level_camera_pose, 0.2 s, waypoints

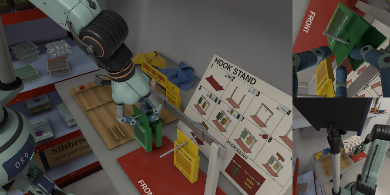R -23 430 527, 27 95 16, 80 -31 52, 31, tips 0 -26 146, 20 12 146, -19 11 147. Base. Camera 672, -2 58 82, 100 4 0
R494607382527595516580469552031t500500500i500500500m500500500 B500500500

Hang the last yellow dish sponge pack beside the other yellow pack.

R494606382527595516580469552034t500501500i502501500m497501500
